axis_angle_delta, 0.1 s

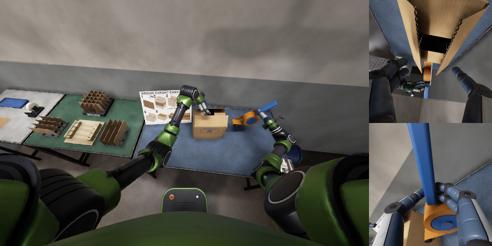R 639 -537 271, 97 11 -22, -7 -73 -68, 16, tips 0 -17 145, 12 16 146, -12 16 146. L 649 -154 311, -6 -57 -82, 100 0 -8, 87, tips 0 53 146, 12 -52 147, -12 -52 147. Base. Head 0 57. Camera 106 -5 960, 54 0 -84, 0 -100 0

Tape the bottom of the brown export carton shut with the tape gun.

right position: 0.6 2.1 0.4; rotation: 0.29 -0.61 -0.73 2.1; gripper: 0.1; thumb: 0.0 2.0 -0.9; index: 0.0 -1.5 -0.6; middle: 0.0 -2.4 -1.1
left position: 0.0 0.1 0.0; rotation: -0.87 -0.47 -0.14 0.1; gripper: 8.8; thumb: 0.0 0.0 0.0; index: 0.0 0.0 0.0; middle: 0.0 0.0 0.0
base: 0.0 0.0 0.0
head: 0.2 0.0
